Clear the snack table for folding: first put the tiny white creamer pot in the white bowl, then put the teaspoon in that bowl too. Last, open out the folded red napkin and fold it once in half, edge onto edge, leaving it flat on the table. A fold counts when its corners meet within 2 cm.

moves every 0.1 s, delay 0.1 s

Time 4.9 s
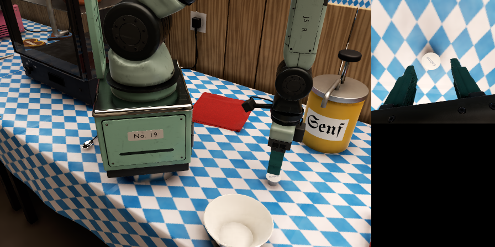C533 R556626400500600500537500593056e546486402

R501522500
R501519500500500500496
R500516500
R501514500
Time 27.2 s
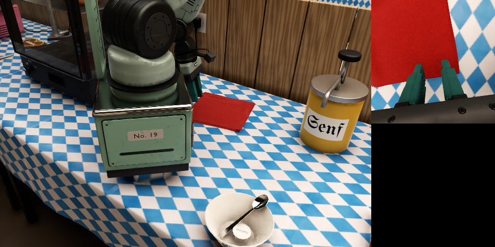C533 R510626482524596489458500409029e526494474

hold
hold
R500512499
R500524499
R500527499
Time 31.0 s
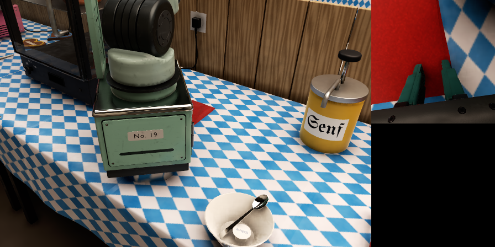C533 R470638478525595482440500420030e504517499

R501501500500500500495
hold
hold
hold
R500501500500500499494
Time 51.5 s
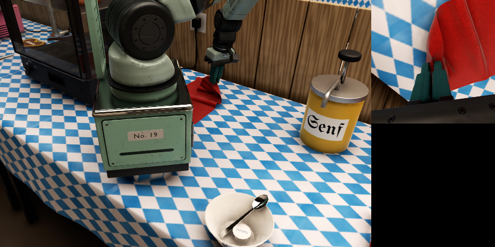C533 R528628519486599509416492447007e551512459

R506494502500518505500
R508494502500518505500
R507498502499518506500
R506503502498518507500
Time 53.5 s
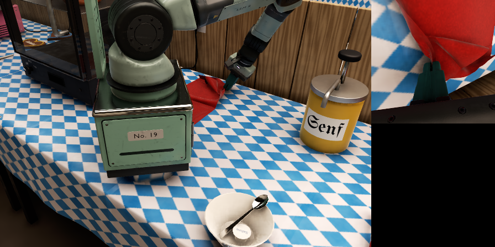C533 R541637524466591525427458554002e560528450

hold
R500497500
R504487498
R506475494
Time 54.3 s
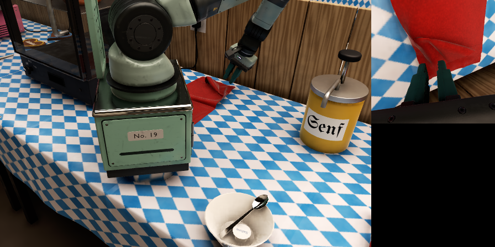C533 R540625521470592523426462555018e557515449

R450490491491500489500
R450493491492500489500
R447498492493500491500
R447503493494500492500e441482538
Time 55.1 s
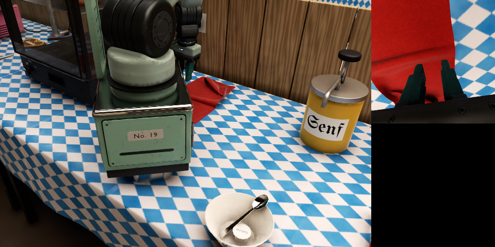C533 R497623514496600503420495560028e509489481

R483503499498500498500
R494501500499500499500
hold
hold
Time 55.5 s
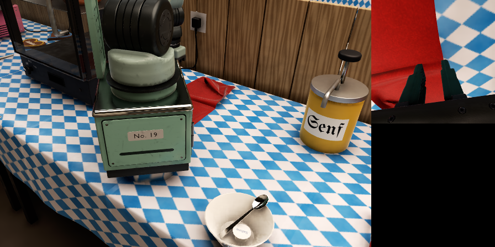C533 R488624514500600500420500560028e497490486

R500514503
R501527505
R501530505
R502526504
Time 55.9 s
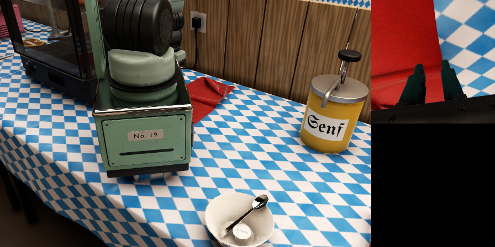C533 R488630515500600500420500560028e496494490

R501520502
R500514501
R500507501
R500502501
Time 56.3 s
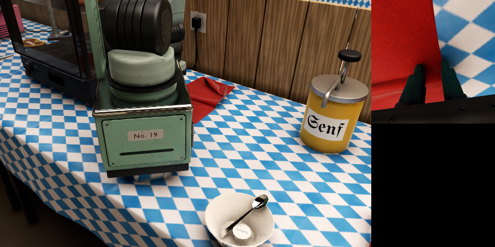C533 R489639516500600500420500560028e495502495

R500502500500500500492
hold
hold
hold
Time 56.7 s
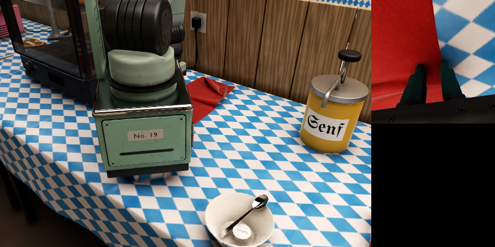C533 R489640516500600500420500560020e495502495

R500501499500500500492
hold
hold
hold
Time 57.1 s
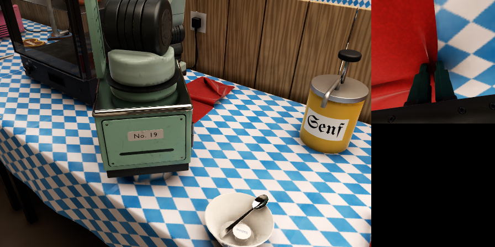C533 R489640516500600500420500560013e495502495

R500501500500500500494
R500501500500500500494
R500501500500500500495
hold
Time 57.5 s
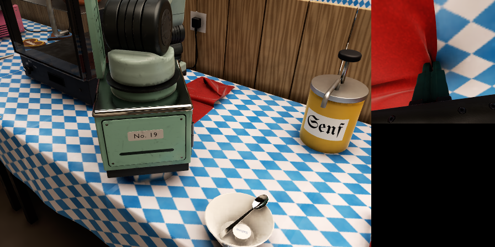C533 R489640516500600500420500560004e495502495

hold
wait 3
R504494497
R508487493
R511483491500500501500
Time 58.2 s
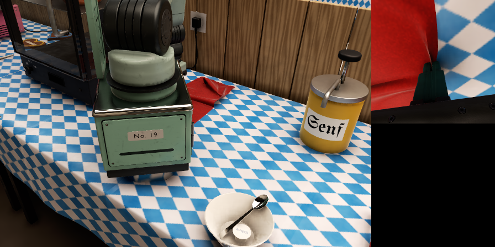C533 R489639515500600500420500560002e495501494

R513481490500500501500
R513483491501500501500
R510487493501500501500
R505493496
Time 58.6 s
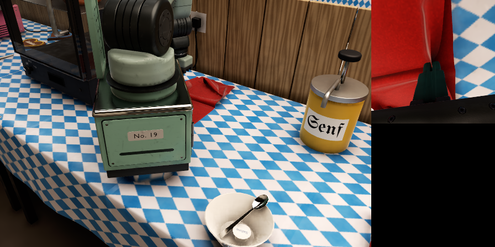C533 R495631512499600501420498560002e501494488

R502498499
hold
hold
hold
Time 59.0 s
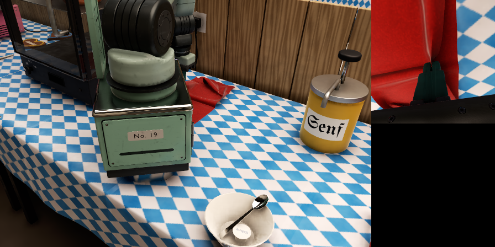C533 R496630511498600502420498560002e503493486

R509487493501500501500
R518474487501500502500
R524466483502500503500
R525463481502500503500
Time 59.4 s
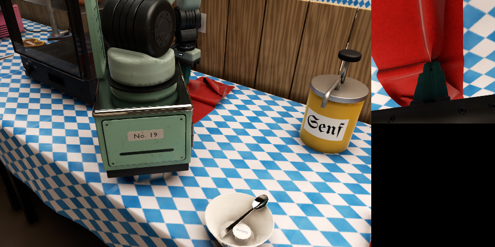C533 R501622507496600503420495560002e507488481

R526462480501500503500
R527463480501500503500
R530465478502500503500e528482442
R532470476502500503500
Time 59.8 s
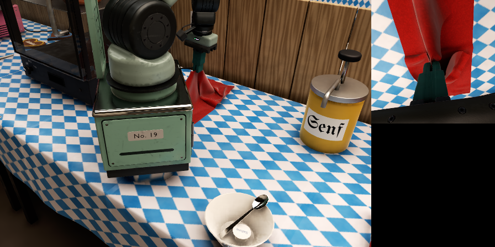C533 R513606498492600506420490560002e521477459

R535482475503500504500
R537495473503500504500
R536512474503500504500
R534525475502500504500
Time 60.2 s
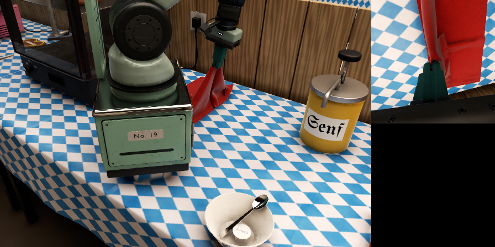C533 R528600487487599510421484559002e531474437

R530533477502500503500
R529537479502500502500
R528539479502501502500
R528538480502501502500
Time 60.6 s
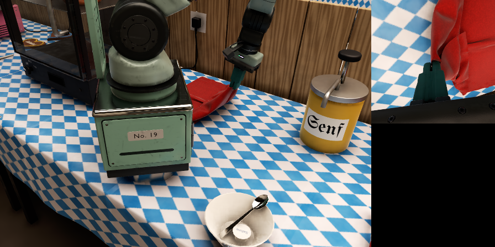C533 R541615477482597513422478558002e546486428

R527536481502500502500
R526535481502500502500
R521530484501500502500
R516522488
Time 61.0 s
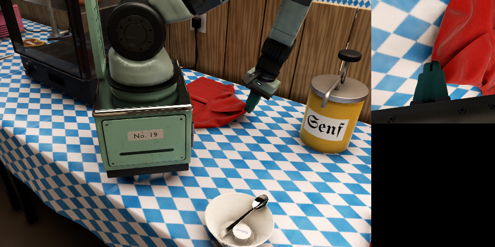C533 R552630469478596516423473558002e558502420

R515519489
R513516490500500500516e507517488
R508509494
hold
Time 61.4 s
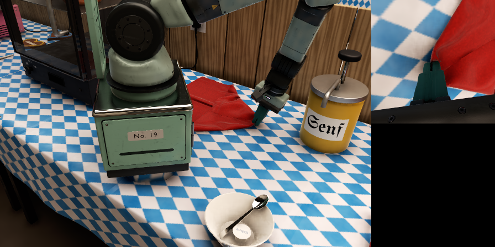C533 R558638465477596516423472557003e562511415

hold
R500498500
R502490499
R503480497
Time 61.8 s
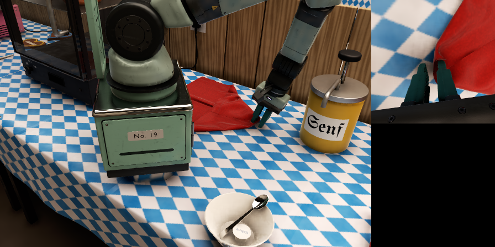C533 R559637464477596516423472557018e562511414

R501472497500500499500
R496469496499500498506
R489474496496500495500
R484482494493500491508
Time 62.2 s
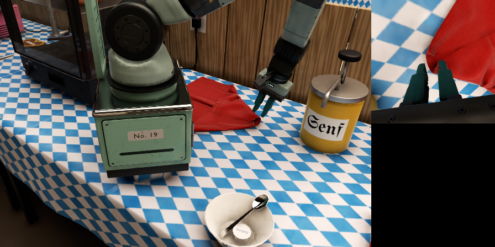C533 R558626463480597515422475558024e558502411

R482486494493500490500
R484489495494500492500
R490494497496500496500
hold
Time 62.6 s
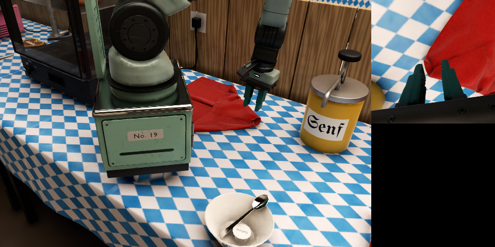C533 R551620461493600506420491559028e547487427

hold
R500500500500500500500
hold
R499500501500499500500
R497502504500492499500
R495504507500485499500
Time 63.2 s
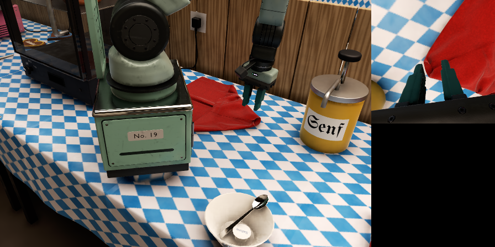C533 R551620461493600505420491559028e545485429

R493505508500482499500
R493505509500481499500
R494504509500482499500
R494504510500482499500e502505506
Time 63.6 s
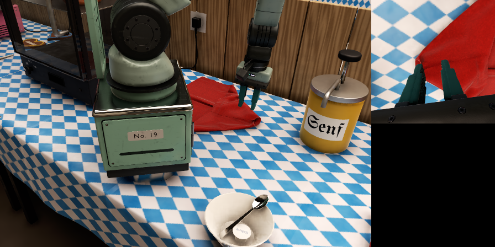C533 R548622464494600503408493537028e545487434

R493504509500481499500e502505507
R493505508501482499500
R493505509501481499500
R494504509500481499500
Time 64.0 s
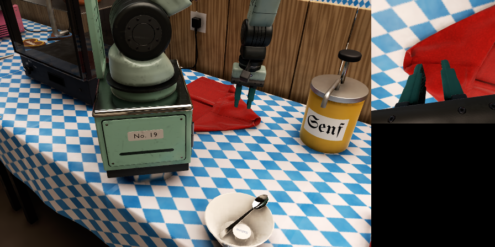C533 R545624468494600502401494511028e546489437

R494504509500482499500
R493505509500482499500
R493505509500481499500
R494504509500482499500
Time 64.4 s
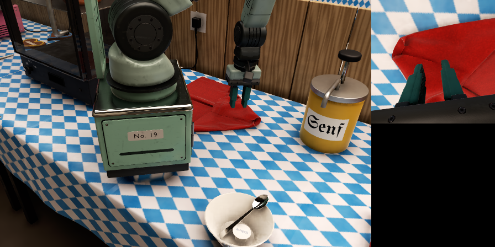C533 R542626472495600501402496482028e546491442

R493504509501482499500
R493505509501481499500
R494505509500481499500
R494504509500482499500
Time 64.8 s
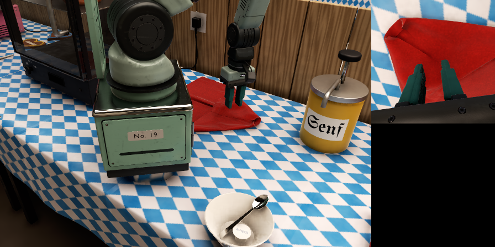C533 R539628476497600501411497455028e546493447

R494504509500482499500
R494505509500482499500
R494505509500482499500
R493504509500482499500e500506508
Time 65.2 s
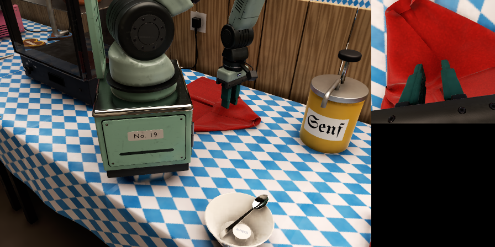C533 R537630480498600500426498432028e545495451

R494504508501482499500e500506507
R494507508501483499500e500507509
R496513506500488499500
R497518504500494500500
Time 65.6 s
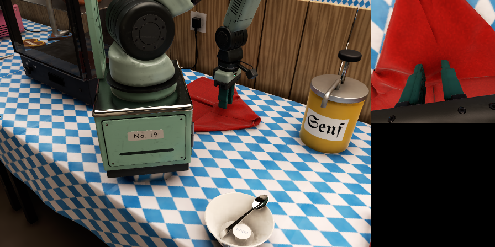C533 R534632483500600500447500415028e545498455

R499517502500498500500
R500513500
R500507500
hold
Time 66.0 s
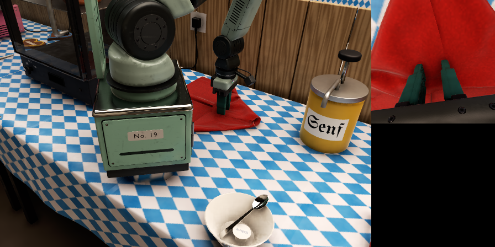C533 R533639484500600500452500412028e547504459

R500501500
R500501500500500500492
hold
hold
hold
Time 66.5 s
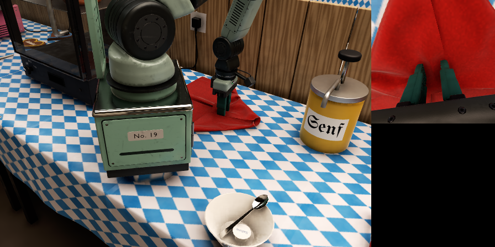C533 R533640484500600500452500412020e547504459

R500501500501500500492
hold
R500501500500500500500
hold
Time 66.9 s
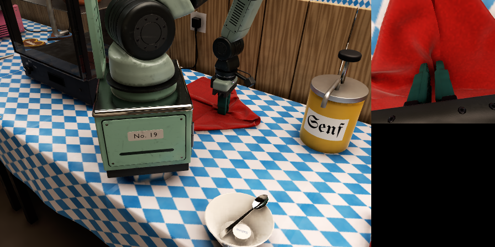C533 R533640484500600500452500412013e547504459

hold
R500501500500500500494
R500501500500500500494
hold
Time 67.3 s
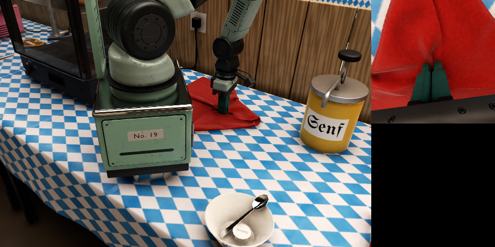C533 R533640484500600500452500412004e547504459

R500501500
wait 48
R508492502500502500500
R515482503500505501500
R516480503501510503495
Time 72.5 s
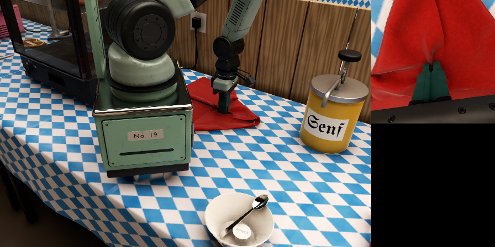C533 R534638484500600500451500413004e546503458

R514483502501514504500
R509490501501510503500
R503497501500504501500
hold
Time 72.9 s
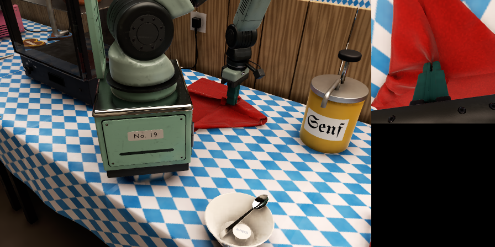C533 R540631485496600501438499421002e549499449

hold
hold
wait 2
R498507498500498499500
R496515496499496497500
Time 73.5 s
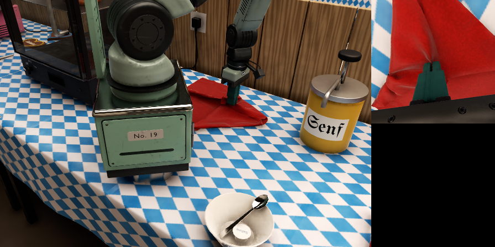C533 R540631486496600501438498422002e549500449

R495517495499496497500
R496515496500497498526
R497509498500498499500
hold
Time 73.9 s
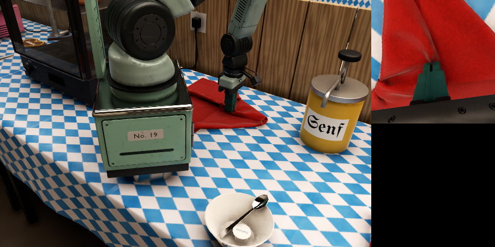C533 R538638484499600500442500418003e546502458

hold
hold
hold
hold
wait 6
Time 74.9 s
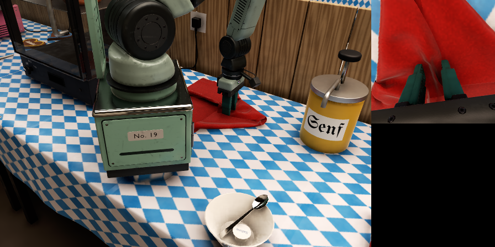C533 R538639484500600500443500418028e546502459

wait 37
R500499500
R499489498
R496480496500499500500
R491483492502496504500
R486492488504493509500
